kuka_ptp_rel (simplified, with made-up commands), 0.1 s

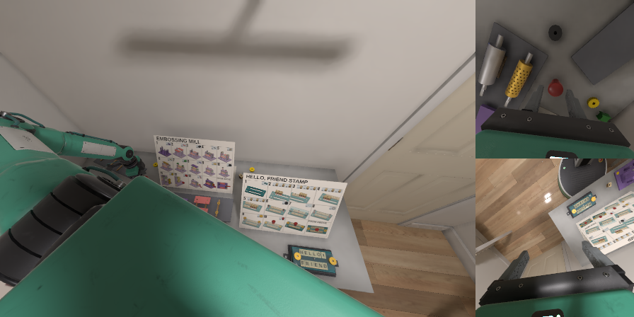R joints 47 77 -24 126 -83 114 -134, 406 -410 495, 0 0 -100, 0 100 0, 110. L joints 9 89 -66 79 105 -34 -65, 278 733 62, 0 0 -100, 73 69 0, 46. Torso joints 842. Base. Head 29 52. Camera 119 37 827, 54 30 -78, 48 -88 0

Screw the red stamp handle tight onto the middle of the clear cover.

L: PTP_REL {A1 -0.03, A2 -0.54, A3 0.02, A4 -0.58, A5 -0.07, A6 0.03, A7 -0.17}
